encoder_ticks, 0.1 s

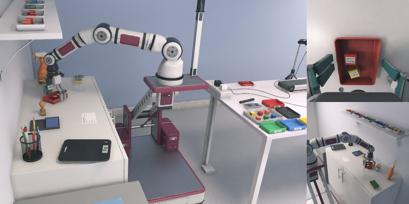R joints 107 74 -5 51 7 56 -67, -11 -658 836, 0 0 -100, -71 -70 0, 120. Torso joints 480. Camera 1777 -644 1607, -86 30 -42, 31 95 5
3268,2891,1987,2624,2123,2680,1286,120,480

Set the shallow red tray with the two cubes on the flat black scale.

3268,2893,1986,2622,2123,2681,1286,83,480
